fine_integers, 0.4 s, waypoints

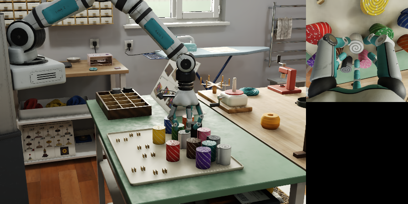R 514 -413 897, 0 0 -100, 99 -14 0, 62, tips 0 -39 147, 37 -12 147, 23 32 147, -23 32 147, -37 -12 147. Base. Camera -382 -1441 1396, 56 78 -28, 81 -59 -1
51433,-41294,89661,-23638,-20612,-20,6250,0,-3909,14672,3692,-1234,14699,2320,3159,14706,-2330,3185,14714,-3731,-1242,14719,0,0,0

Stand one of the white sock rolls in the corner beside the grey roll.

51349,-41486,87754,-23641,-20611,-22,6228,0,-3914,14668,3712,-1260,14692,2331,3163,14701,-2343,3189,14708,-3740,-1249,14714,-11,13,1
